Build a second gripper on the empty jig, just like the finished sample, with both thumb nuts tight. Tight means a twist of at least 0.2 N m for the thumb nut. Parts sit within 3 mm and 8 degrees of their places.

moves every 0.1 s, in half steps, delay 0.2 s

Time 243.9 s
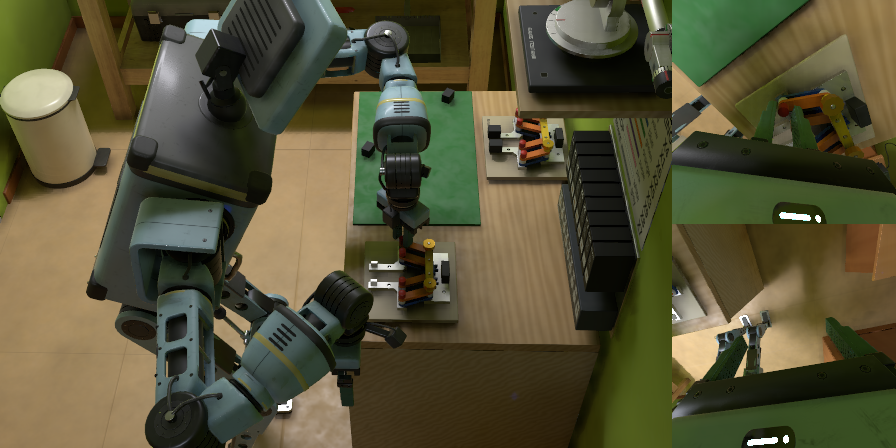C550 R489838450500600500494500400110e430799404 L518876554500600500567500426022e512807630

L498496501
L496476506
L495456519500498500511
L489462561500494500500
L481480601500488500500e470480599
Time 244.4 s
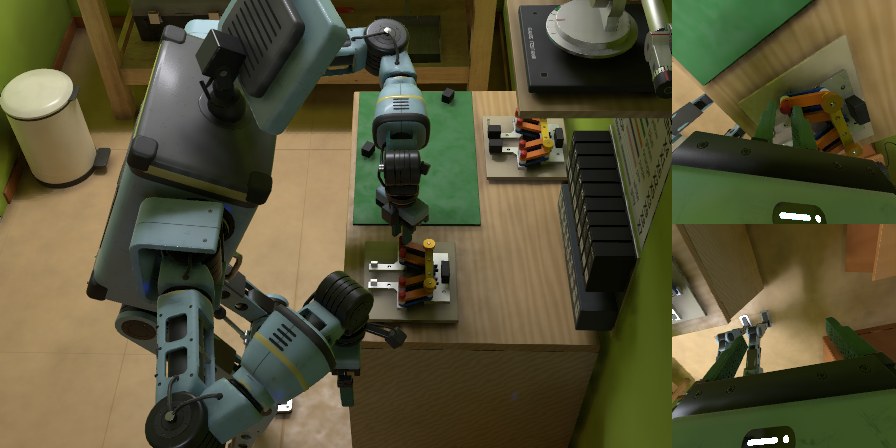C550 R489838450500600500494500400110e430799404 L517873555500600500567500426022e512806630

L476496620500486500500e455486616
L475502623501486502500e443492619
L475506623501486502500
L476506625501486502500
L475504627500486500500
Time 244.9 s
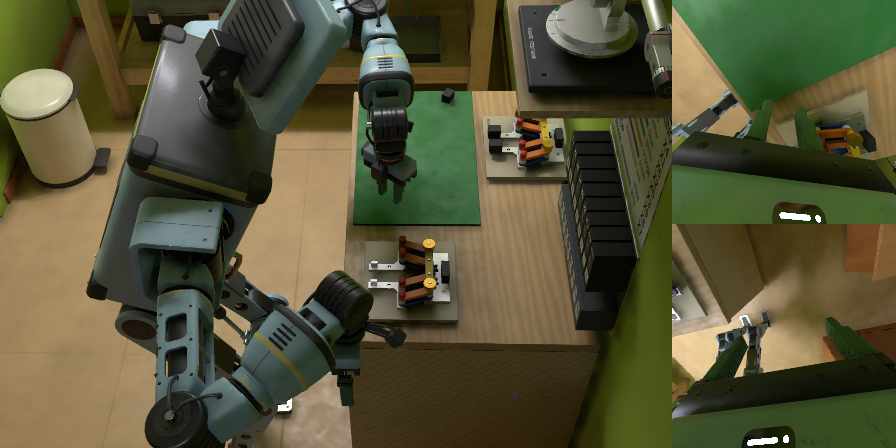C550 R489838451500600500494500400110e429799404 L512869583500600500575500434033e502801655

L475504627500488500500
L473504624503488501500e385496589
L474508619503486501500e383498572
L475516608500486500500e389500555
L480526593500490500500
